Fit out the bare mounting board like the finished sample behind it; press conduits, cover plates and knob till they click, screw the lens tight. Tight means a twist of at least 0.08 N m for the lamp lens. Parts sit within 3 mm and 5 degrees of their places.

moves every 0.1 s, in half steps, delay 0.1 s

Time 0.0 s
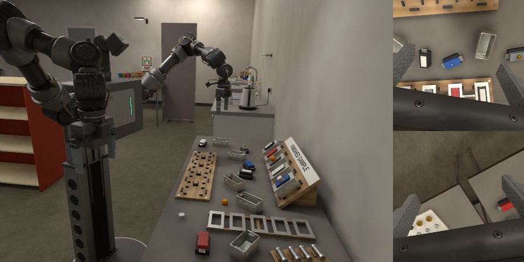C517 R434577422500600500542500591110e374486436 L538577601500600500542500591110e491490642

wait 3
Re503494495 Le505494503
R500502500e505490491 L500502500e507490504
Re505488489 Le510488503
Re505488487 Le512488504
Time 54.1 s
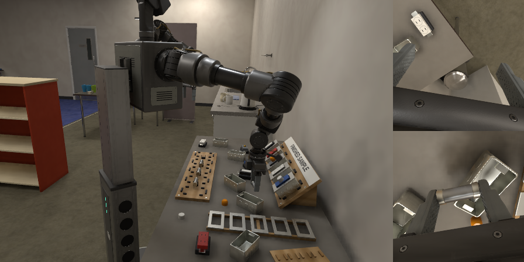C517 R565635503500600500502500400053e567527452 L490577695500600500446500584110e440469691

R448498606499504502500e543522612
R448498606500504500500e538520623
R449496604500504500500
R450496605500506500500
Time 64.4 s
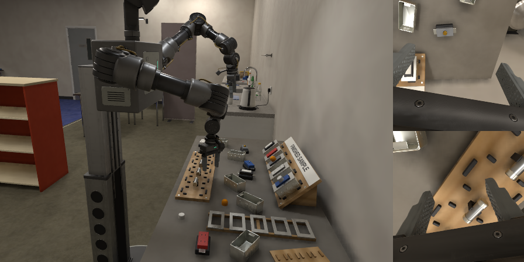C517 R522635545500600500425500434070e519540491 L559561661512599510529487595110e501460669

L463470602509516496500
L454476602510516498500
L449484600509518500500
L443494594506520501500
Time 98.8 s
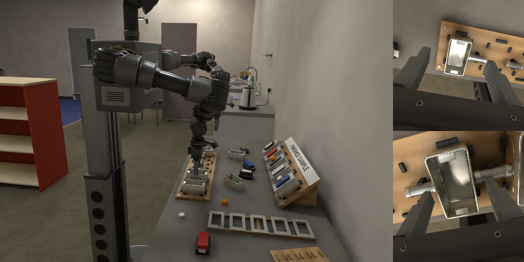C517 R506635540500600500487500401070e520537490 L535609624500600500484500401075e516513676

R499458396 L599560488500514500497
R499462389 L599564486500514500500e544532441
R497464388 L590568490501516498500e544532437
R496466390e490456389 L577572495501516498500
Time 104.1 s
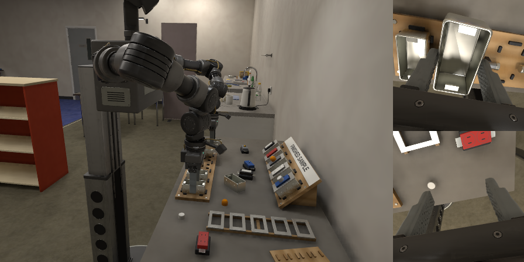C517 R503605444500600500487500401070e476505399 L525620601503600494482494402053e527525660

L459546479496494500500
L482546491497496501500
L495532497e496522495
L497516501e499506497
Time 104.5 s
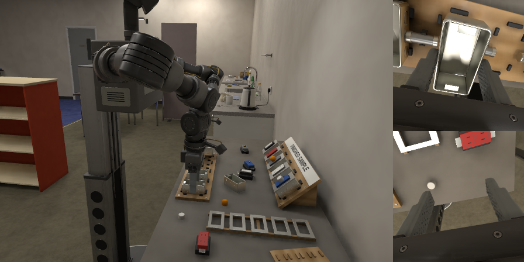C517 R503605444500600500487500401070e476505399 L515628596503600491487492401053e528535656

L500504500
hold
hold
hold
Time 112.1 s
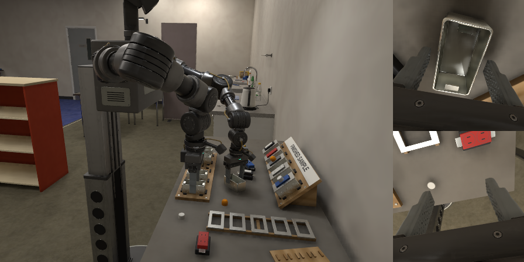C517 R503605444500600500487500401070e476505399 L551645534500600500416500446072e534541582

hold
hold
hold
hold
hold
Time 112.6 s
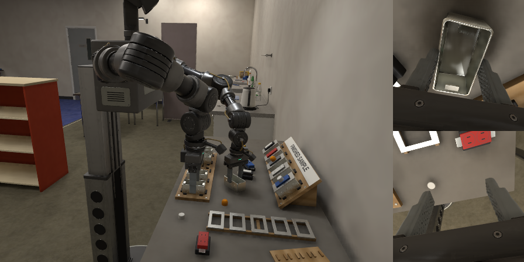C517 R503605444500600500487500401070e476505399 L551645534500600500416500446053e534541582

L499478502500498500500
L496454503500494500500
L485430512498482499500e525450540
L467424526498472499500
L452432541496466500500
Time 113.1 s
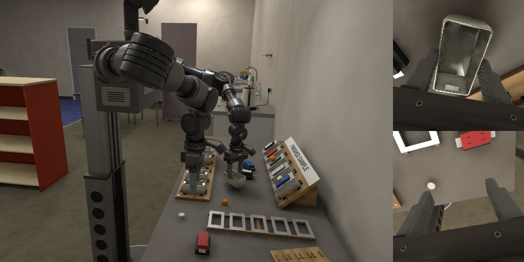C517 R503605444500600500487500401070e476505399 L550637535500600499419500441053e536535586

L440448550496462500500
L431462559496462500500
L429470560497462501500
L425476563496462503500
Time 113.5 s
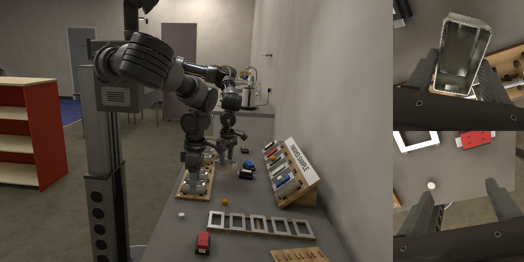C517 R503605444500600500487500401070e476505399 L539626544502600496436498423053e540531601

L424478560495462502500e499500563
L423484562495462502500e501482550
L425490563496464503500e500484543
L430504558496466503500e495508540
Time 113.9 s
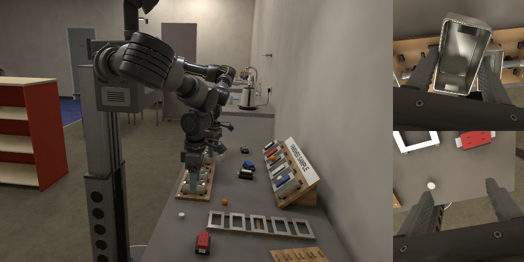C517 R503605444500600500487500401070e476505399 L524622557503600493459495409053e541530614

L437518553496468503500e490528537
L456534538496472503500e488538532
L475540523496478503500
L490538511499486502500
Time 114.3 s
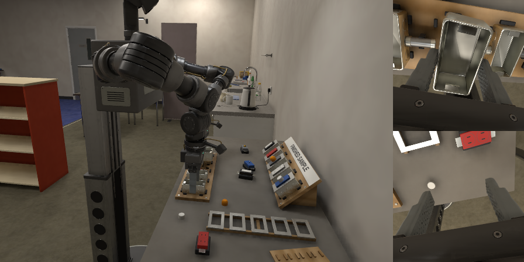C517 R503605444500600500487500401070e476505399 L512625568503600491481492402053e539533622

L496526503
L498514499
hold
L500498500
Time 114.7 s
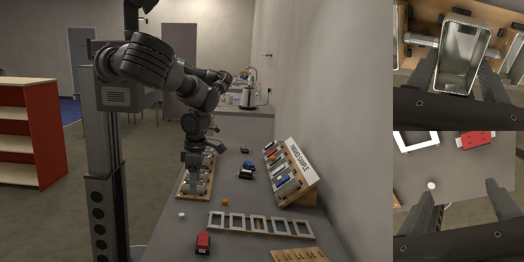C517 R503605444500600500487500401070e476505399 L511631569503600491487492401053e538539624

hold
hold
L500510500499500497500
L499518502
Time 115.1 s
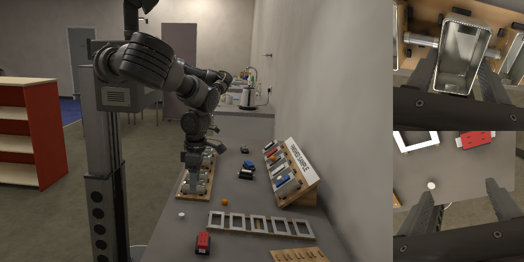C517 R503605444500600500487500401070e476505399 L511631569503600491487491401053e538539624

L498516504
L500506504
L501500507
L502500510501500498500
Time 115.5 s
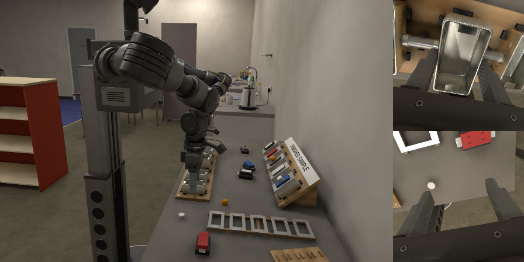C517 R503605444500600500487500401070e476505399 L511634569504599491487491401053e537541625

L501508507504500497500
L501516503507500495500
L499524502511500497500
L499526502510500498500
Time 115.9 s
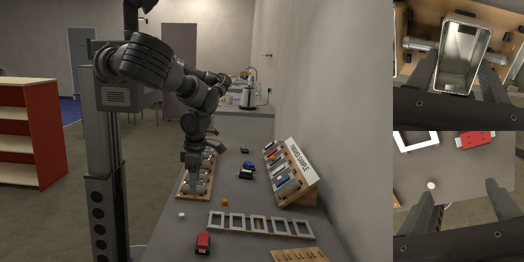C517 R503605444500600500487500401070e476505399 L511636570506600493487494401053e537543624

L498520504
L495510504
L493502505
L488500505
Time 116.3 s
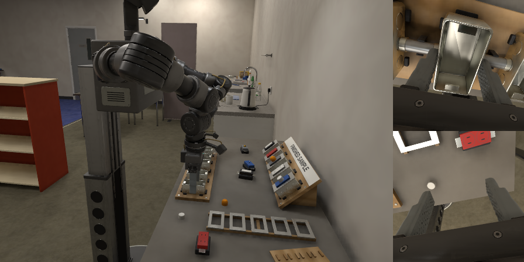C517 R503605444500600500487500401070e476505399 L510639569507600495487496401053e536545620

L491502504504500502500
L494504504504500505500
L499506502505500507500
L500508500504500509500
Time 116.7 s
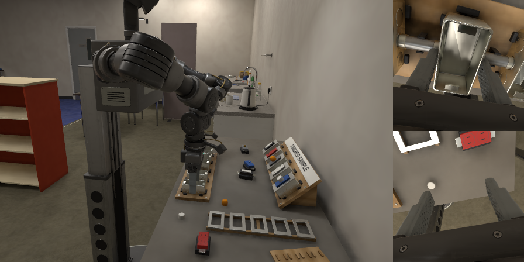C517 R503605444500600500487500401070e476505399 L509639570505600497487498401053e536546619

L503510499505500507500
L503508499
L503502499502500501500
hold
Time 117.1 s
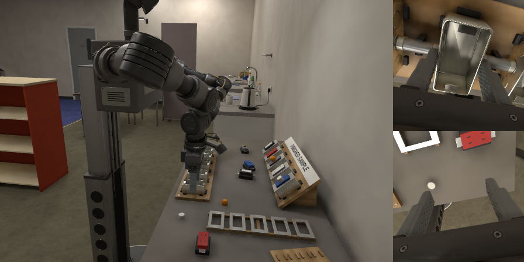C517 R503605444500600500487500401070e476505399 L510641569501600500487500401053e536546618

L501500498500500500500
hold
hold
L500500500501500498517
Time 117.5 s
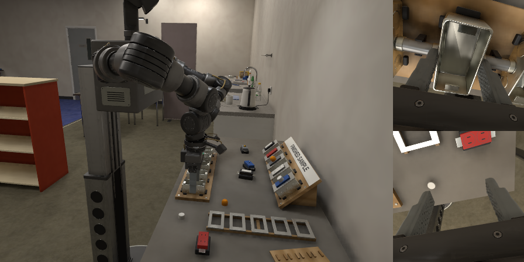C517 R503605444500600500487500401070e476505399 L510641569500600500487500401053e536546618

hold
hold
hold
hold
hold
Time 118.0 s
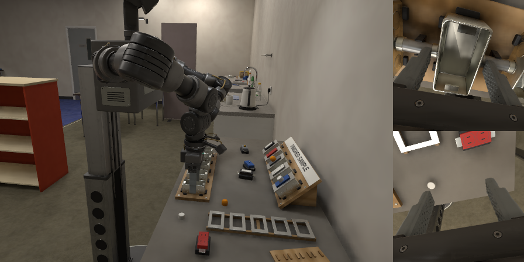C517 R503605444500600500487500401070e476505399 L510641569501600500487500401070e536546617

L501478503500504500500
L507458508500508500481
L526448529500520500500
L544456554500530500500e507442564
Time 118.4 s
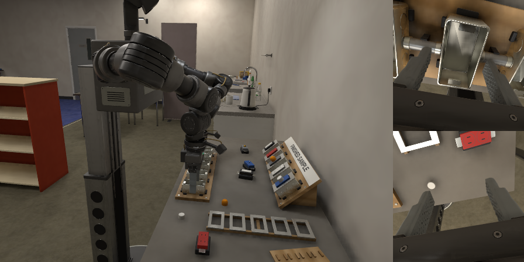C517 R503605444500600500487500401070e476505399 L511636570501600500483500401065e537543618

L560470571499538502500
L567486580499538502500
L568498582500538500500
L569502580500538500500
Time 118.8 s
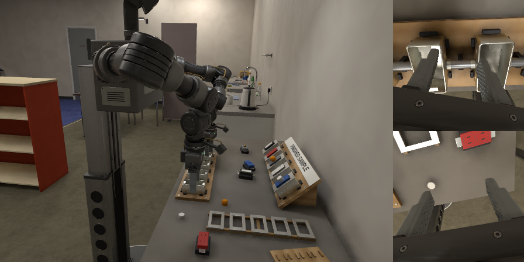C517 R503605444500600500487500401070e476505399 L523631584501600500458500409051e537533634

L570502579500538500500
L570502579502540501500
L569504580501540498500
L569506580500540500500e482474545
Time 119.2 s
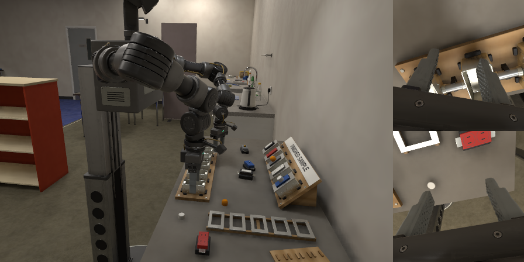C517 R503605444500600500487500401070e476505399 L538631600500600500435500424051e533528649

L566506581500538500500
L569504580500538500500
L566504581500538500500
L571502581501540498500
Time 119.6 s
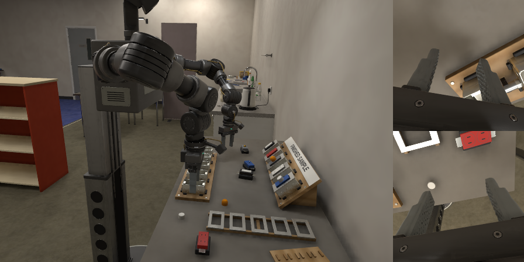C517 R503605444500600500487500401070e476505399 L552632616500600500417500444051e529524657

L569502580501540498500
L569504580500538500500e495506506
L569504580500538500500
L567506580500538500500
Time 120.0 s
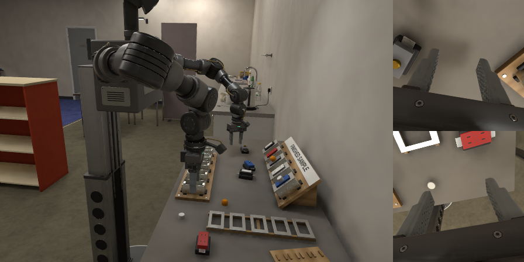C517 R503605444500600500487500401070e476505399 L566633633500600500405499468051e528523660

L566508577501538498500
L563512571501536498500e513526471
L550516560501530498500e515532467
L536518543500522500500e511536465
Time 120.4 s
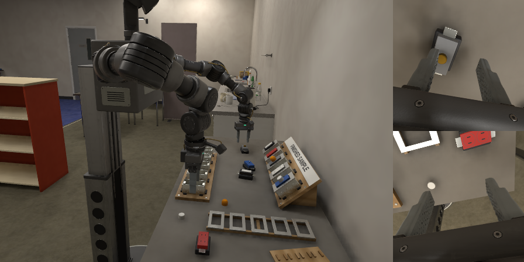C517 R503605444500600500487500401070e476505399 L579635648500600499400500493051e530526656

L523520525501514498500e510526472
L508520511501508498500e506522485
L501514503
hold
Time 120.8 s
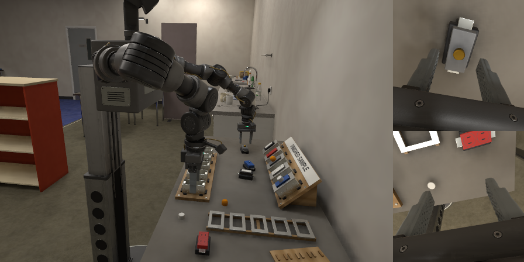C517 R503605444500600500487500401070e476505399 L583639652500600500400500503051e532532650

hold
hold
L500512500
L500526500
L500532500502502501500
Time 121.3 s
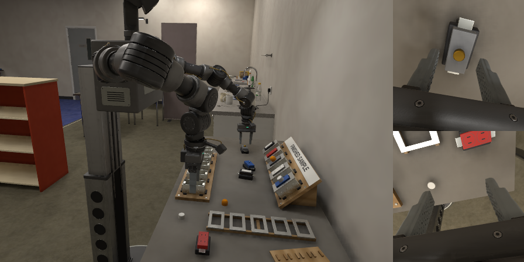C517 R503605444500600500487500401070e476505399 L583640652500600500400500503051e531534649

L500528500
L501520498500500500500
L500512500
hold
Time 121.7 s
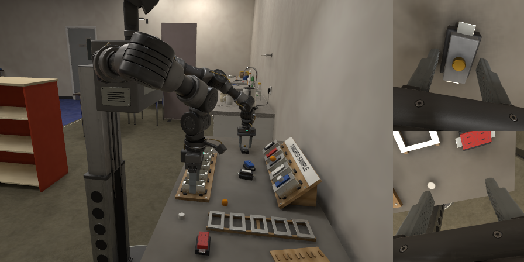C517 R503605444500600500487500401070e476505399 L583646652500600500400500503051e532539645

hold
hold
L500500500500500500470
hold
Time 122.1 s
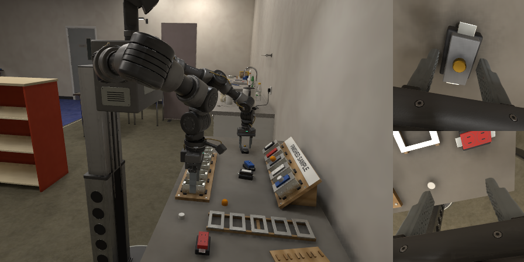C517 R503605444500600500487500401070e476505399 L583646652500600500400500503051e532540645

hold
hold
hold
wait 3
L498476499500496500500
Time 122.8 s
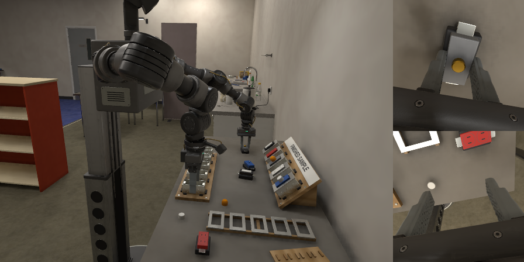C517 R503605444500600500487500401070e476505399 L583646652500600500400500503032e532540645

L493454492500492500500
L474440471500480500500
L452442444500468500500
L438452428499462497500
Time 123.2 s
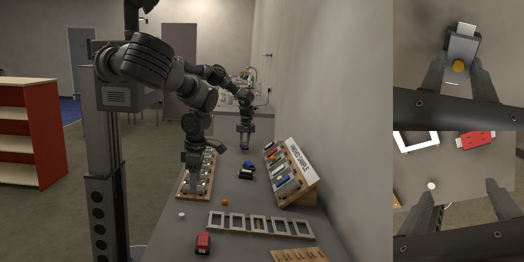C517 R504605444500600500487500401070e476505399 L580638648500600500400500493032e531532652

L430466421498462499500
L428478418498462499500
L430482417498460499500
L429484414498460499500
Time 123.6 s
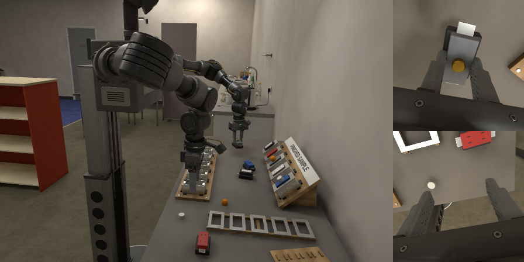C517 R503605444500600500487500401070e476505399 L566631633502600500406502467032e526526662

L429486416497462501500
L429486416497462501500
L429484416498460499500
L430484417498460499500e518508469
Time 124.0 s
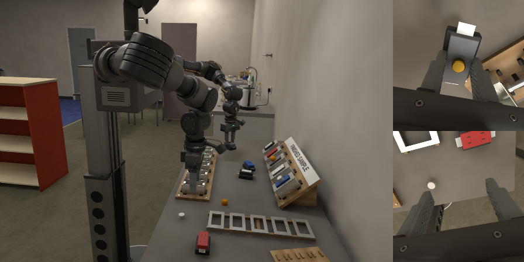C517 R503605444500600500487500401070e476505399 L552628616503600500418502442032e525527663

L429486419498460499500e524504463
L427486419498460499500
L427484419498462499500
L429484419497462501500
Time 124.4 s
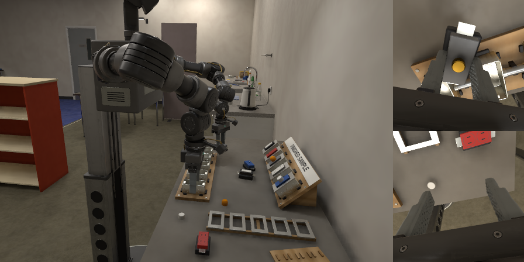C517 R503605444500600500487500401070e476505399 L537625600505600499437503422032e529528656

L429484419497460501500e540494410
L430484417498460499500e544486397
L432486418498462499500e542478380
L432496422498462499500e532492377
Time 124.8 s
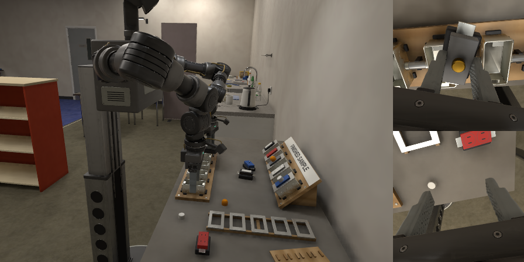C517 R503605444500600500487500401070e476505399 L523622583505600499460501408032e537528639

L437504429500464500500e524498380
L451520446497470501500e508508401
L469534464498476499500e503518434
L484536483498484499500
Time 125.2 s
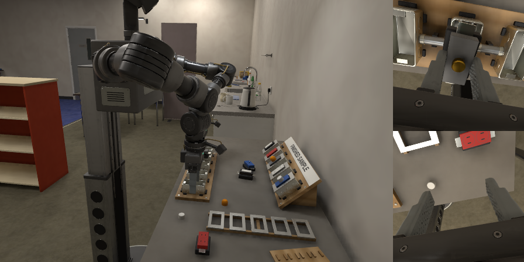C517 R503605444500600500487500401070e476505399 L511624570506600499482500402032e541528615

L496526495
L499514502
hold
hold
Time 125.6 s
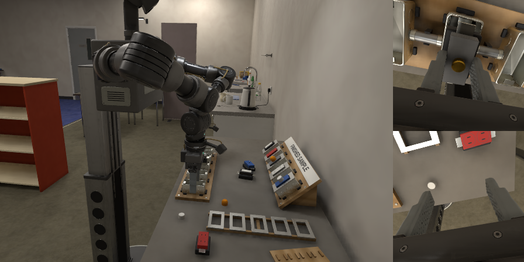C517 R503605444500600500487500401070e476505399 L510629569506600499487500401032e540532611

hold
L498514499
L498528499
L500532500
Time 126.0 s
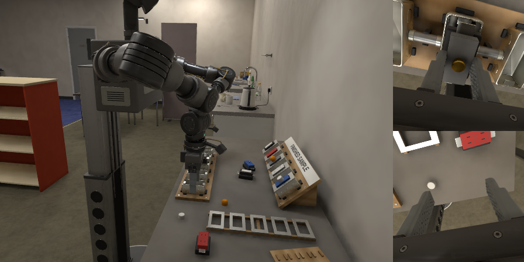C517 R503605444500600500487500401070e476505399 L510631569506600499487500401032e540533612

L504526500
L502520501
L502512501500500500500
L500504500
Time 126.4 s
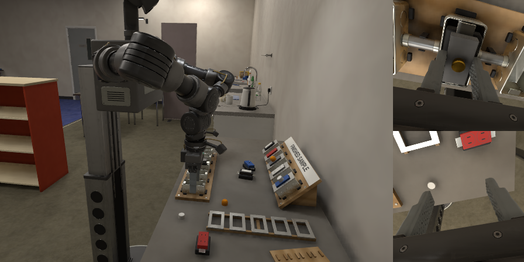C517 R503605444500600500487500401070e476505399 L510636569506600499487500401032e539538612

hold
L495500502
L490500502501500503500
L493504501501500507500
